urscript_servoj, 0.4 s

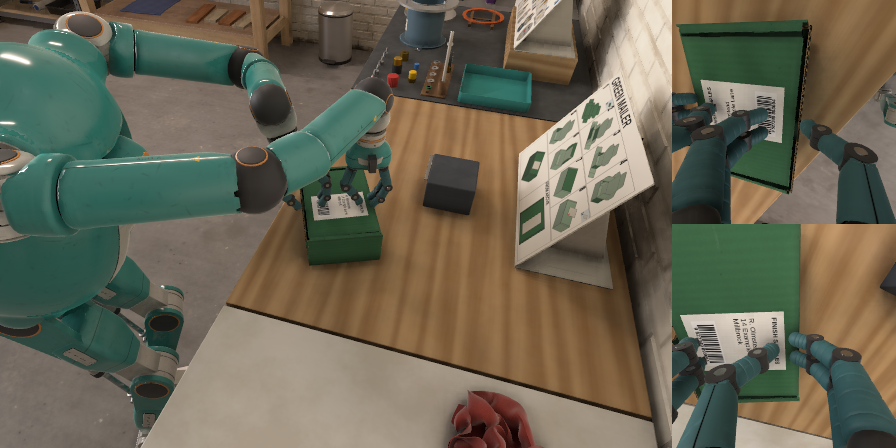R joints 105 27 -72 55 87 -90 51, 604 -23 93, 0 0 -100, 100 -1 0, 10, tips 0 -14 145, 12 13 147, -12 14 147. L joints 90 29 -58 102 62 -102 82, 484 -17 95, 26 -1 -97, -97 2 -26, 35, tips 0 27 145, 12 -25 147, -12 -25 146. Torso joints 432. Base. Camera 423 -755 742, 12 71 -70, 99 -15 1
servoj([1.8390, 0.4689, -1.2568, 0.9607, 1.5265, -1.5637, 0.8862]) # right
rq_move(234) # right
set_thumb([0.000, -0.014, 0.145]) # right
set_index([0.012, 0.013, 0.147]) # right
set_middle([-0.012, 0.014, 0.147]) # right
servoj([1.5760, 0.5111, -1.0067, 1.7748, 1.0750, -1.7844, 1.4296]) # left
rq_move(184) # left
set_thumb([0.000, 0.027, 0.145]) # left
set_index([0.012, -0.025, 0.147]) # left
set_middle([-0.012, -0.025, 0.146]) # left
set_torso([0.432])
set_base([0.000, 0.000, 0.0000])

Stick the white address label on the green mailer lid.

servoj([1.8351, 0.4654, -1.2591, 0.9522, 1.5267, -1.5627, 0.8804]) # right
rq_move(228) # right
set_index([0.012, 0.017, 0.148]) # right
set_middle([-0.012, 0.017, 0.148]) # right
servoj([1.5633, 0.5364, -1.1158, 1.9075, 0.9034, -1.7422, 1.5429]) # left
rq_move(178) # left
set_thumb([0.000, 0.028, 0.146]) # left
set_index([0.012, -0.027, 0.147]) # left
set_middle([-0.012, -0.027, 0.146]) # left
set_base([0.000, 0.000, 0.0001])
